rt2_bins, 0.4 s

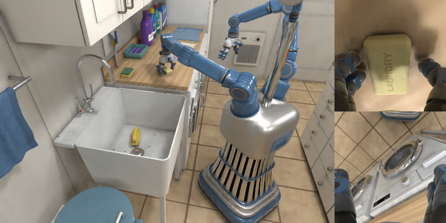R 398 -99 1041, 0 0 -100, 0 100 0, 115, tips 0 -72 116, 15 70 117, -15 70 117. L 635 262 931, 3 0 -100, 4 -100 0, 78, tips 0 51 116, 15 -50 117, -15 -49 117. Camera -598 1019 1650, 68 -42 -61, -53 -85 -1

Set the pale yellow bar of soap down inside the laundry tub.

0 128 128 128 128 128 128 0 128 128 128 128 128 128 128 128 128 128 128 128 128 128 128 112 128 122 128 128 133 128 128 134 128
